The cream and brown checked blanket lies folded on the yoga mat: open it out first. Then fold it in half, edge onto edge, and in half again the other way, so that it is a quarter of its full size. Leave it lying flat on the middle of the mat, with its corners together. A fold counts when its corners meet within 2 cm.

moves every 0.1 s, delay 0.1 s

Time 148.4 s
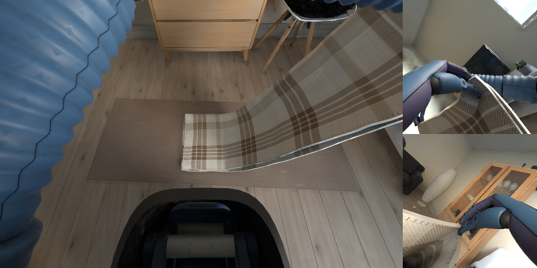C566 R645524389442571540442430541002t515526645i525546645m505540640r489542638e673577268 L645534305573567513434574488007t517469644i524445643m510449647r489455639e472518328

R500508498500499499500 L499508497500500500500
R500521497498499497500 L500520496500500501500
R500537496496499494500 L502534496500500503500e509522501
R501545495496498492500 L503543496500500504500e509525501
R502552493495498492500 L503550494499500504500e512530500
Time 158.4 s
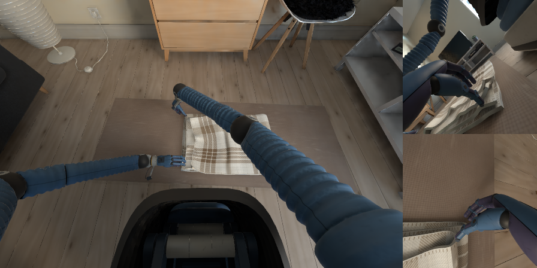C566 R470724392532591475428541556045t515512644i523571642m506571642r489572637e546622307 L472728298570572504428570496040t514486644i523431642m506431642r490430638e347618253

hold
hold
hold
R503498495500494498500e498495504 L507494499
R505498490499488497500e501492507 L514490498
R508498485498482495500e503490508 L518488498
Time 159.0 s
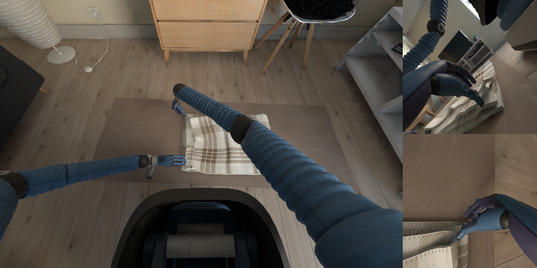C566 R471724391534591476427542554045t515512644i523571642m506571642r489572637e547621308 L473727298570572504428570496040t514486644i523431642m506431642r490430638e348618253

R509499481497478494500e502493506 L517490498
R511501480497477493500e502498502 L516495498
R512502481497478494500 L515500498
R512501485497482495500 L514503499
R512502490498487496500 L514505499
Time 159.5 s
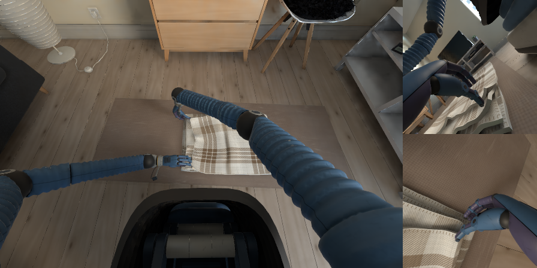C566 R477725382551585489417552521045t515512644i523571642m506571642r489572637e553619310 L482725297569572504428570496040t514486644i523431642m506431642r490430638e350620255

R514505493498492497500e499508495 L513506498
R515506496499495497500 L513505498
R514506497500496498500 L513503499
R513503499500497499500 L512502500
R514502498 L512501500
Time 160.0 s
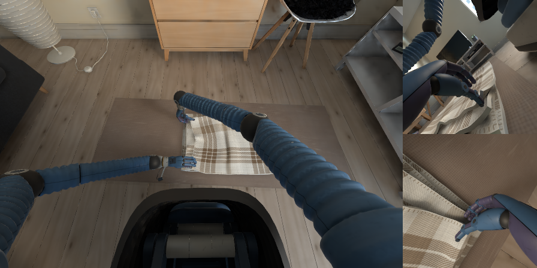C566 R484728379557582496418557507045t515512644i523571642m506571642r489572637e557621309 L489728296570572504428570496040t514486644i523431642m506431642r490430638e355625256

R515500499 L513500500
R514499500 L512499500
R513498500 L512499500
R514499500 L512499500
R513499500 L511499500
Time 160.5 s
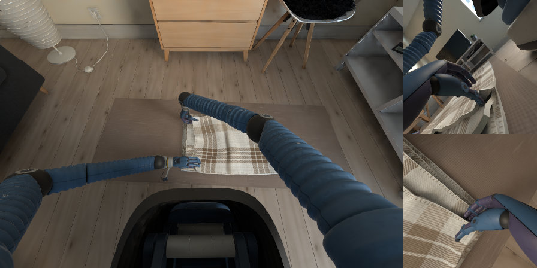C566 R491730379557582497418557505045t515512644i523571642m506571642r489572637e563622309 L495729296570572504428570496041t514486644i523431642m506431642r490430638e358628257

R507498500 L507499500
hold
hold
Lt501500500
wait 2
Rt500504500i500497500m500496500r500497500 L501499500500500505500t500496500i500503500m500504500r500504500
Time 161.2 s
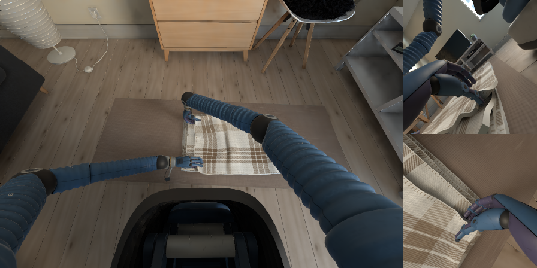C566 R495730379557582496418557506045t515512644i523571642m506571642r489572637e566622308 L499729296569572504428570496041t515487644i523431642m506431642r490430638e360629258

R500499500t500505500i500495500m500495500r500495500 L501500500499500509500t500495500i500505500m500505500r500505500
R500499500t500505500m500495500 L501499501499500511500t500495500m500505500r500505500
R500500499500500501500t500505500i500495500m500495500r500495500 L501500499500500511500t499495500i500505500m500505500r500505500
Rt500505500i500495500m500495500r500495500 L502500500500500511500t499495500i500505500m500505500r500505500
R500499500t500505500i500495500m500495500r500495500 L501500500499500510500t500495500i500505500m500505500r500505500
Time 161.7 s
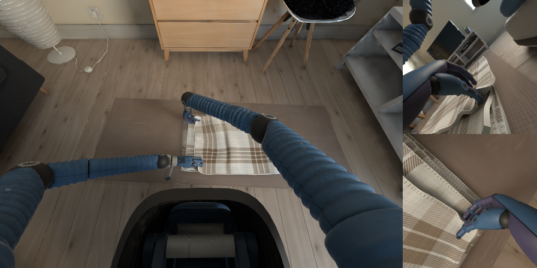C566 R494730379557582496418557505033t515518644i523566642m506566642r489568637e566623308 L498730296558581504419558495029t515481644i523436642m506437642r490436637e359625263

R500499500t500505500i500495500m500495500r500495500 L500499500499500506500t500495500i500505500m500505500r500505500
R500500500500500501500t500505500i500495500m500495500r500495500 L498499499t500495500i500505500m500505500r500505500
Rt500505500i500495500m500495500r500495500 L498500499500500499500t500495500i500505500m500505500r500505500
R500499500t500505500i500495500m500495500r500495500 L498499500t500495500i500505500m500505500r500505500
Rt500504500i500495500m500495500r500495500 L498499500501500498500t500496500i500505500m500505500r500505500
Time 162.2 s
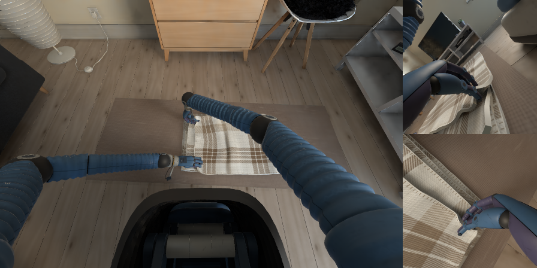C566 R494731379556583496417556505017t515526644i523558642m506558642r490560637e566623308 L498731296551586503414551495014t515474644i523445642m506445642r490444638e360622267

R500499500500500501500t500504500i500495500m500494500r500495500 L498499500t500496500i500505500m500505500r500505500
R500500500t500504500i500495500m500494500r500495500 L498500499500500499500i500505500m500506500r500505500
Ri500495500m500494500r500495500 L500498500t500496500i500506500m500506500r500505500
Rt500504499i500494499m500494499r500495500 Lt500500499i500506499m500506499r500505500
R500499500t500499500i500494500m500493499r500495500 L500498500t500501500i500507499m500507499r500505500
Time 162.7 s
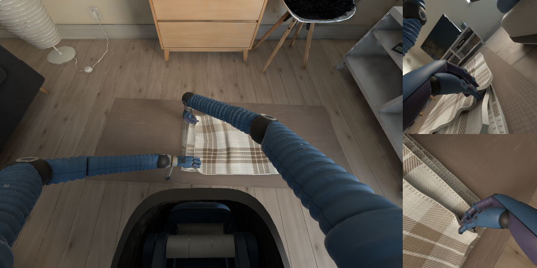C566 R494731380555583496417555505007t515529644i523551643m506550643r490552637e566623308 L497731296553585503415553495006t515472644i523451643m506451643r490452638e359623266

R497498502501501501500i500494499m500493499r500495500 L496498499500500499500t500499500i499504499m500502499r500505500
R493497505501501502500i499493499m500499499r500495500 L492497499500500497500t500493500i498504498m500503498
R490497508500502503500t500502500i499497499m500498499r500495500 L488497500501500495500t500487500i498505497m500503497
R488497510500502503500t500507500i498496498m500497498r500496500 L485496501501500493500t501485499i498507496e494501489
R486496511501502504500t501512500i498495497m500495498 L483496500500500492500m500505497
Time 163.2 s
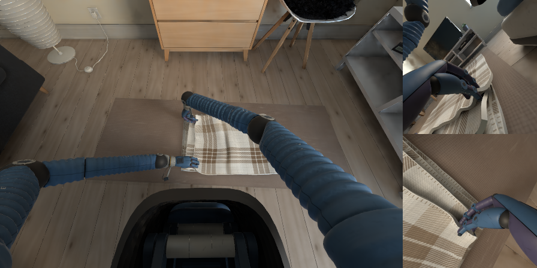C566 R491731382553585496415553507007t515524644i524546643m506548643r490545638e563623308 L494730296557582503418557495005t515474644i523453643m506453643r490458638e357623263

R486495512501502504500t501515500i498493496m499495497 L483496500500500493500
R486496511501502504500 L485496499501500493500t501487500
R488496510501502503500e477492504 L486496500501500493500i498509496
R491497508501502503500m500494497e481490505 L488497500500500495500
R494496506e485493504 L492497500500500497500
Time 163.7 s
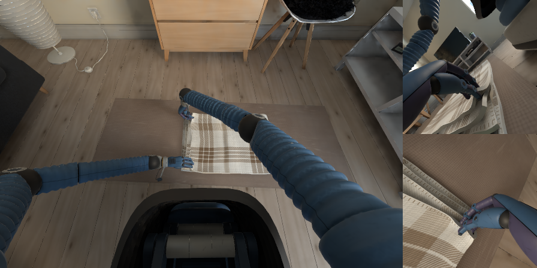C566 R483731388547588494413547511006t514526645i523546642m506547643r490542638e553621309 L486729296567574504426567496004t515472644i524453643m506452643r490458638e353623256

R497497502 L496498499
R498498500 L499499499
hold
hold
hold
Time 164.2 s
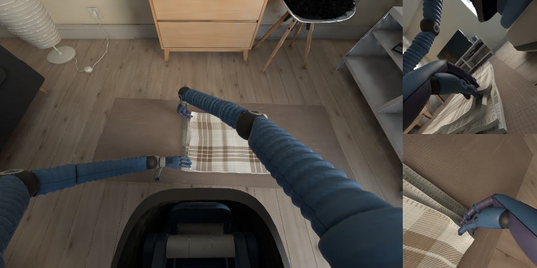C566 R482730389546589495412546512006t514526645i523546642m506547643r490542638e551618310 L484728296569572504428569495004t515472644i524453643m506452643r490458638e352623255

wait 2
R498498499500501501500 L498499500
R495498499500501502500 L495499500
R491498500500501503500 L493499501
R489498500501501503500 L492499501
R489498499501501503500 L491499501
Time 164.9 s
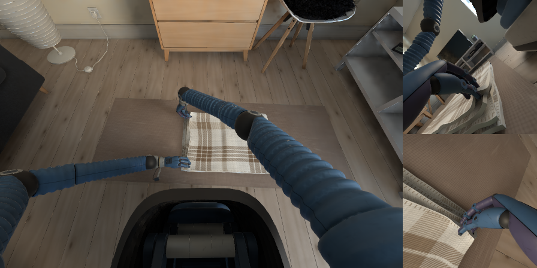C566 R480731389544590494411544513006t514526645i523546642m506547643r490542638e550619310 L482728296569572504428569495004t515472644i524453643m506452643r490458638e352622255

R489499499501501503500 L490499501
R489498499501501503500 L491499502
R489498499501501503500 L492499501
R492498499500501503500 L494499501
R494498499 L496499500
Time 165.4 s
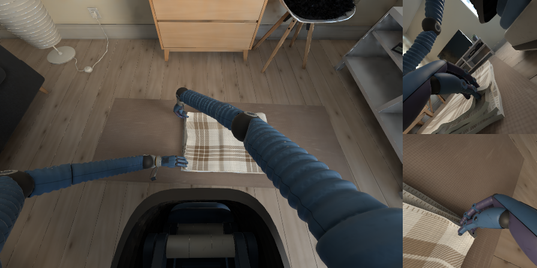C566 R474731389539592494409540515006t514526645i523546642m506547643r490542638e547619309 L478729297569572504428569495004t515472644i524453643m506452643r490458638e350621254

L498499500
R499498499501500501500
hold
hold
hold
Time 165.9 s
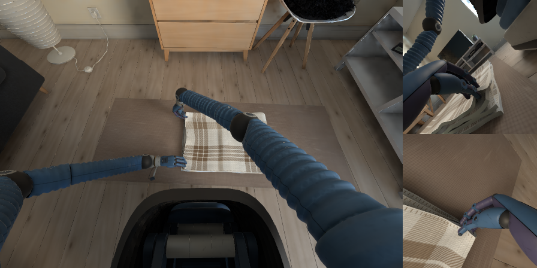C566 R472732389537593494409538516006t514525645i523546642m506547643r490542638e546620309 L476729297569572504428569495004t515472644i524453643m506452643r490458638e350620254

hold
R498498499 L497499500
R497498499 L495500499
R496498499 L495500499
R497498499 L496500499
L497499500
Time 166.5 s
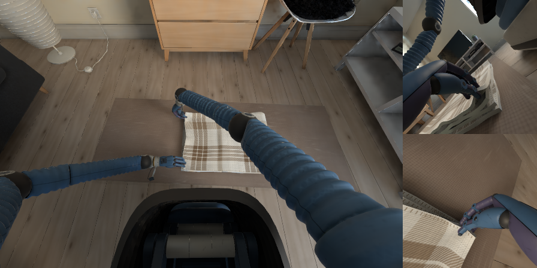C566 R471732389537593494409538516006t514525645i523546642m506547643r490542638e544620308 L475729297569572504428569495004t515472644i524453643m506452643r490458638e349620254

hold
hold
hold
R500497500500501502500t501512499i499495497m500496497r500501500 L500498499500500504500t500489499i497506496m499505497r500498500
R500496501501502503500t501506500i500504499m500504498r499509500 L499498499500500509500t500496500i499498498m500497498r499490500
R501496501501503505500t501498500i500513500m500512499r500512500 L499498499499500512500t500505500i499489499m500488499r500486500
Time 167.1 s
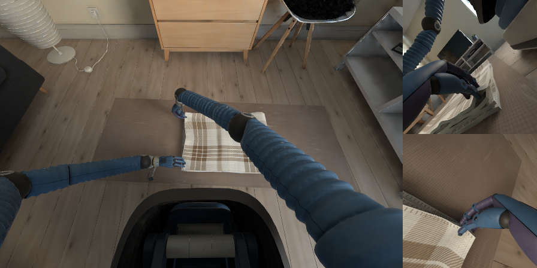C566 R471732389537593494409537516006t514525644i523546642m506547643r490543638e544620308 L474730297568573504427568495004t515472644i524453643m506452643r490458638e349619254

R501496501501503506500t500495500i500515500m499514499r500516500 L499498500499500514500t500508500i500487499m500486499r500482500
R502496502501503506500t500494500i500513501m499512500r500513500e509502501 L499498499499500516500t500510500i499488500m500489500r500487500
R501496502502503505500t500496500i500506500m500506500e508500502 L499497499499500516500t500505500i500494500
R503496502502503504500m500501500e506501500 L499497499499500513500m500499500
R502497501501503505500e503503497 L500498499499501511500i500501500
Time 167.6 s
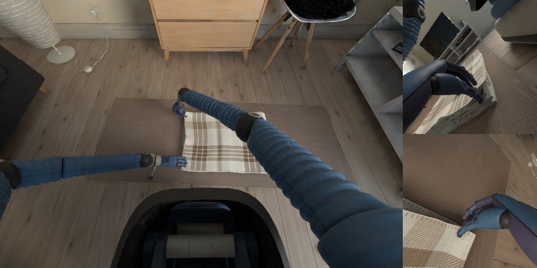C566 R470731390528596494407528522028t515521644i523563642m506564642r489562638e552620309 L472730296546589503412546494028t515480644i523437642m506437642r489437638e346610262

R503499504501505505500m500499500 L502502498499501511500
R505501508502507505500 L503506497500500511500
R506501509502509506500 L501507496500500510500
R505501508502509506500 L499505497499500508500
R501500507502508505500 L495502499499500505500
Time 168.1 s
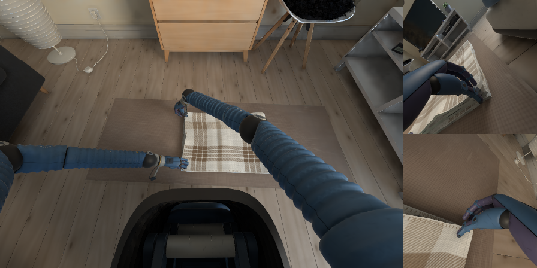C565 R472732394518598494408519533028t515520644i523563642m506563642r489563638e556623308 L472734295528596502404528494027t515480644i523438642m506437642r489437638e350604274

R497500506502507504500 L491500498
R493499505502506502500 L489499498
R490498504501505502500t500501500 L489498499
R488496503501504502500 L489498499m500501500
R490496502501505501500t500502500 L489497499
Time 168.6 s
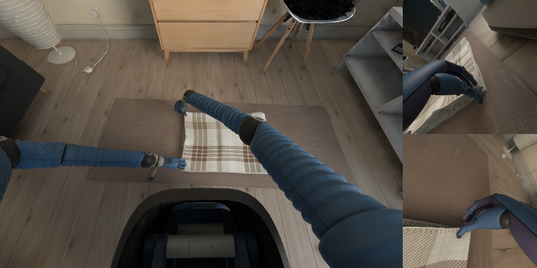C565 R469733397511599495411513545029t515519644i523563642m506563642r489563638e554624307 L467735294524597501403524494028t515480644i523437642m506437642r489437638e350601276

R494490498500504500500 L490493500501500498500
R499482494500503499500 L491487501501500497500
R503475491499503498500 L489479501500499495500
R506471488498504497500e526493508 L488472502500498493500
R506469486497504496500 L486470502501498492500
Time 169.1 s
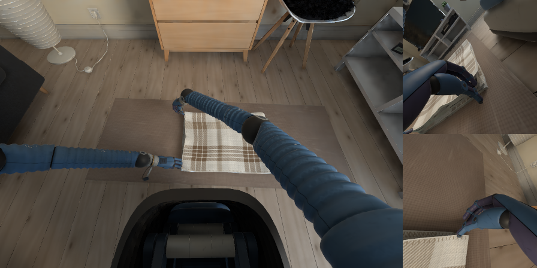C565 R467727396512599494415513551027t515521644i523563642m506563642r489563638e559623308 L462730295529596502404529494027t515480644i523438642m506438642r489437638e344597270

R506469487497503496500 L486470503501499492500
R505472488498503497500 L488473503501499492500
R505478490498503498500 L491478502500499494500
R503487494 L495487500
L499494501500500499500
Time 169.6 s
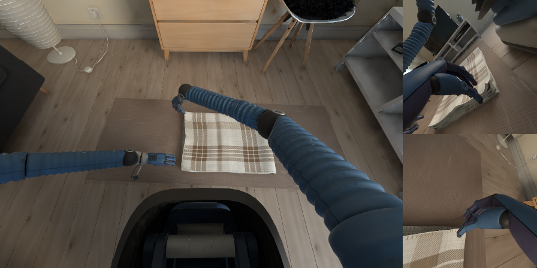C566 R470713389517598489419520556027t515521644i523563642m506563642r489563638e573618311 L456716296541591504409541492027t515480644i523438642m506438642r489437638e334591259

hold
hold
R509491497501501501500 L510501500500500499500
R520485494502501502500 L522504499501500498500
R533479492503502503500e545498495 L533507499501500498500
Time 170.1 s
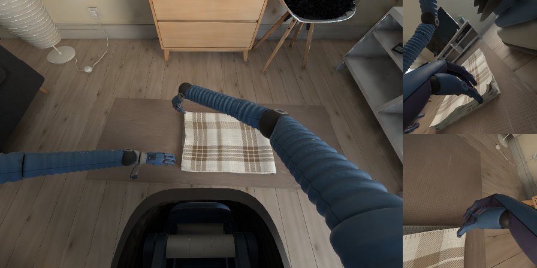C566 R471711388517598489420520556027t515521644i523563642m506563642r489563638e575618311 L457715296542590504410543491027t515480644i523438642m506438642r489437638e334592258

R540472490504503505500e556496492 L537509499500500498500
R547468488504504506500e563496486 L536508499500500498500
R550467486504504506500e563496481 L529508498501499498500
R552466485504505505500e562494478 L520507498
R552467485504505505500e560492476 L512508498
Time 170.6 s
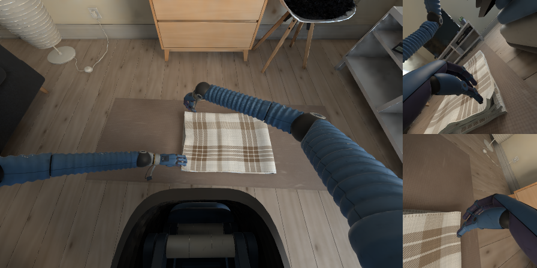C566 R492697383508600496422509562027t515521644i523563642m506563642r489563638e607616305 L474720296546589504412546492027t515480644i523438642m506438642r489437638e342605262

R553469485503504506500e558491473 L507510497
R554471484503504505500e556490470 L503511496
R554473483503505505500e553488468 L500510496500500499500
R554476481503505504500e551486466 L498510497
R556478481503504504500e549484464 L497509497
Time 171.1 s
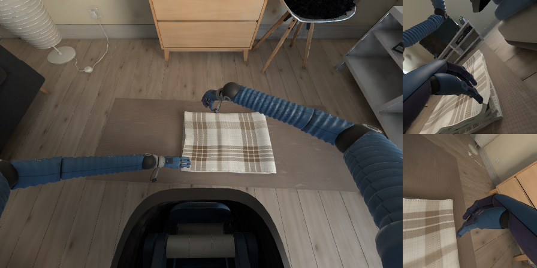C566 R520681375498600503428497569027t515521644i523563642m506563642r489563638e638610289 L478726294547588504412547491027t515480644i523438642m506438642r489437638e345611261

R556481479503504503500e547483462 L497508496
R557483479503505503500e544481461 L497508496
R556486478502505503500e541479460 L497507497
R556488478502504502500e539476459 L498504498
R556490477502504502500e536474459
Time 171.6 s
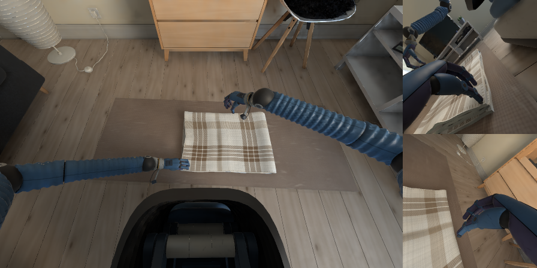C566 R549671365493599510434488574027t515521644i523563642m506563642r489563638e664599268 L476731292547588504412547491027t515480644i523438642m506438642r489437638e346614258

R556491477501505502500e533472459
R556492477501505501500e530470459
R556492476502505501500e528467459
R556492476502504501500
R556492476501504501500
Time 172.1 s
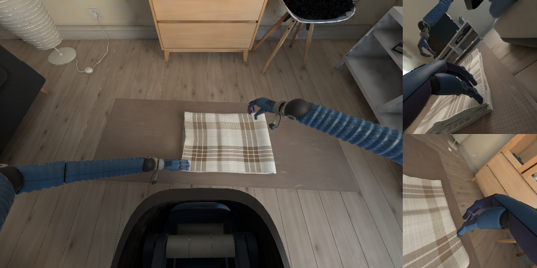C565 R579667353491599514441483579027t515521644i523563642m506563642r489563638e682583245 L476732293547588504412547491027t515480644i523438642m506438642r489437638e346614258

R556490477501505501500
R556491476502505501500
R556492476502505502500
R556492476502505502500
R556492477502504501500
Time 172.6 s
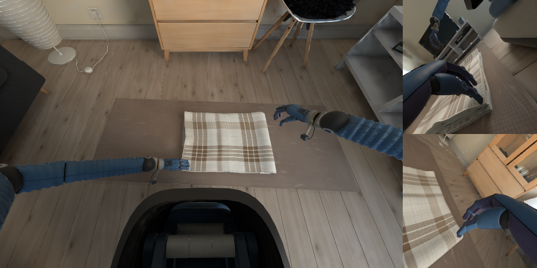C565 R610663340490598518449479583027t515521644i523563642m506563642r489563638e692561223 L475731292547588504412547491027t515480644i523438642m506438642r489437638e346614258

R555491477502504501500
R553491477501505501500
R546493479501504501500
R537494482501503501500
R525496487501502500500
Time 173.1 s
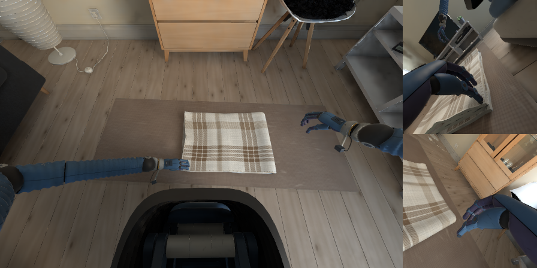C565 R639660329489597522456475586027t515521644i523563642m506563642r489563638e695539209 L475731293547588504412547491027t515480644i523438642m506438642r489437638e346614258

R515497492501502500500
R507498496
hold
R499498499
L500497500
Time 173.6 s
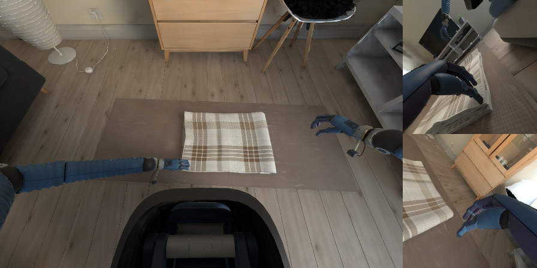C565 R647659325489596524459474587027t515521644i523563642m506563642r489563638e695536204 L475731293547588504412547491027t515480644i523438642m506438642r489437638e346614259

L498490500
L495482500
L492479501500500501500
L487480502
L480481504500500501500
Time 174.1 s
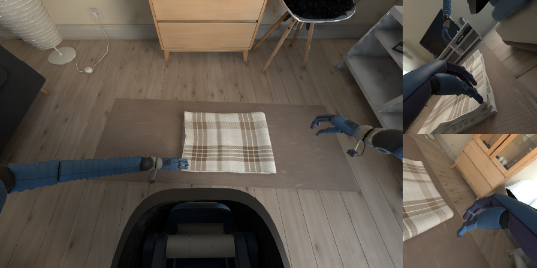C565 R647659325489597524459474587027t515521644i523563642m506563642r489563638e695535204 L473726293546588505412547491027t515480644i523438642m506438642r489437638e343610259

L473482505500500502500
R500498499 L469483506
L469484506499500502500
L474487505499500502500
L482490504500501502500
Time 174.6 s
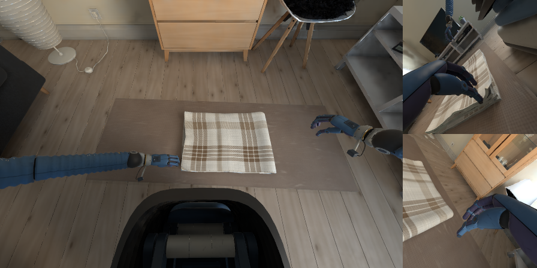C565 R647659325489597524459474587027t515521644i523563642m506563642r489563638e695535205 L459717295543590504410544491027t515480644i523438642m506438642r489437638e334596258

L490494501
L497496501500500500500
L500499499
hold
hold
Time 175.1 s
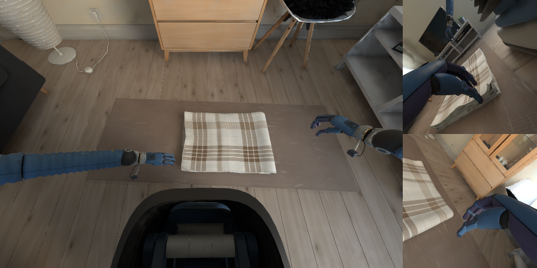C565 R647659325489597524459474587027t515521644i523563642m506563642r489563638e695535205 L454714296542591504410542491027t515480644i523438642m506438642r489437638e332592258

hold
R499498499
R498499498
hold
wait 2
L508506498501499494500t500502500i500498500m500498500r500498500
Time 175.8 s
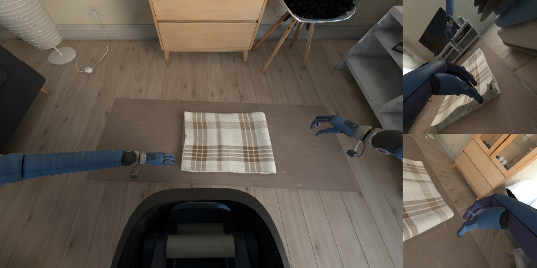C565 R647659325489597524459474587027t515521644i523563642m506563642r489563638e695536204 L454714296542591504410542491027t515480644i523438642m506438642r489437638e332592258

L517515496501498488500t500505500i500495500m500494500r500495500
L523521493502497484500t500506500i500494500m500493500r500494500
L525521495503497484500e520547481
L522517495502497487500m500498500e519538488
L518511498502498491500
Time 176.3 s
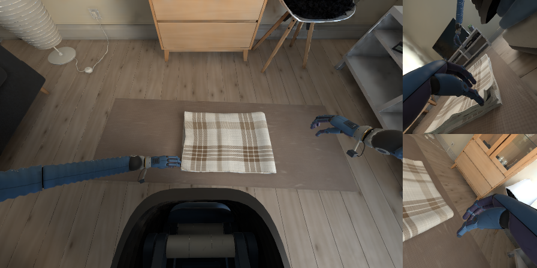C565 R647659325489597524459474587027t515521644i523563642m506563642r489563638e695536204 L464722295559580507420560490039t515485644i523432642m506431642r489431638e338609249

L515508499501499495500
L515505501
L513503501
L512501502
L511500503
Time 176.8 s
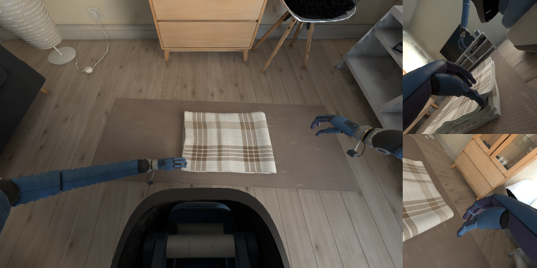C566 R647659325489597524459474587027t515521644i523563642m506563642r489563638e695536204 L473726294566574509426567489040t515486644i523431642m506431642r489430638e344618248

L510500504
L506499503
hold
hold
L500500501500499504500t500499500i500502500m500502500r500502500
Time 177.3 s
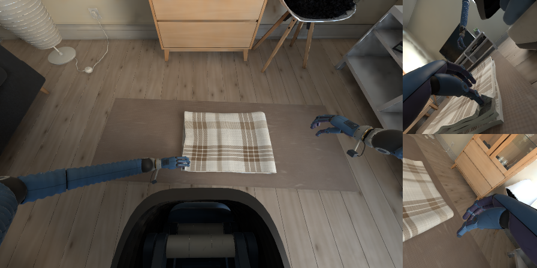C566 R646659325489597524459474587027t515521644i523563642m506563642r489563638e695536204 L477726296566575509426567489040t515486644i523431642m506431642r489430638e346620250

L501501501499498508500t500495500i500505500m500505500r500505500
L501500501498498510500m500505500r500505500
L501501500498499511500t500495500i500505500m500505500r500505500
L501501501498499511500t500495500i500505500m500505500r500505500
L501501500498499510500t500495500i500505500m500505500r500505500
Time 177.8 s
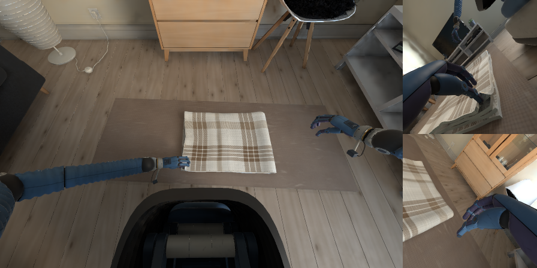C566 R646659325489597524459474587027t515521644i523563642m506563642r489563638e695536204 L477728296555583509418555486030t515481644i523436642m506436642r489436638e345617253

L500500500t500495500i500505500m500505500r500505500
L499500500t500495500i500505500m500505500r500505500
L497501500501500499500t500495500i500505500m500505500r500505500
L497500500501500498500t500495500i500505500m500505500r500505500
L497500499t500496500i500505500m500505500r500505500
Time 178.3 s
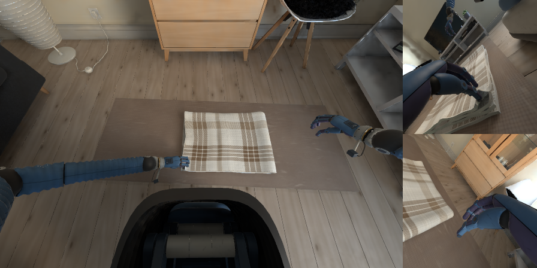C566 R646659325489597524459474587027t515521644i523563642m506563642r489563638e695536204 L476729296547588509414548485015t515474644i523445642m506444642r489444638e345615256

L498500500500500498500t500496500i500505500m500505500r500505500
Lt500496499i500505500m500505500r500506500
Li500505500m500505500r500506500
Lt500496500i500506500m500505500r500506500
Lt500495499i500506499m500506499r500506500
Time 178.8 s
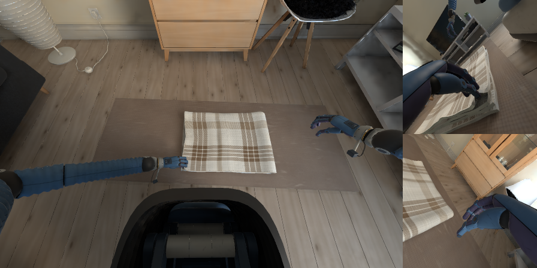C566 R646659325489597524459474587027t515521644i523563642m506563642r489563638e695536204 L476730296549587509415550485002t515469644i523451643m506452642r489452638e345616254

L501497501501500497500i499507499m500506500
L502494503502500492500m500504500
L502491504502500488500t500496500i498506498m500501499
L503490506503500484500t501491500i498509496m500503498
L504488508504499481500t501486499i497511495m500504497
